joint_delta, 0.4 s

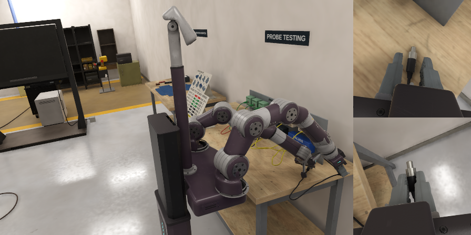R joints -4 27 45 64 -40 15 53, 625 -183 134, 53 -12 -84, -22 -98 0, 13. L joints -27 61 48 19 -61 46 104, 651 45 38, 59 41 -70, 57 -82 -1, 28. Torso joints 737. Base. Camera -334 -962 867, 24 90 -35, 95 -29 -10

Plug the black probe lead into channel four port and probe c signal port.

R500499495504506501494487 L505540460512484489517500 T498 B500500500
